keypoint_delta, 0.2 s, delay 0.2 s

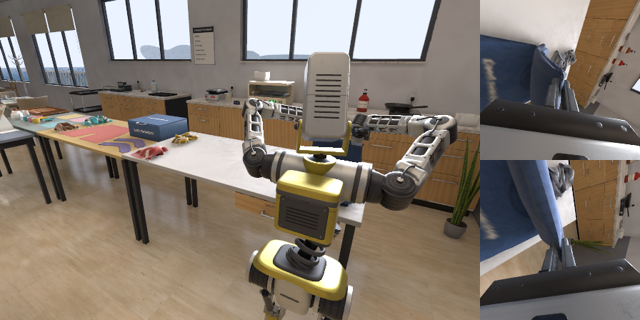R 597 375 1169, 37 66 65, 33 -75 58, 8. L 419 376 1272, 38 66 65, 33 -75 57, 8. Base. Camera 1448, 0 37 93, 100 -1 0

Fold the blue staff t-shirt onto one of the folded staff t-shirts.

R484517473498504495496513491 L485517472494512492496504495 B500500500
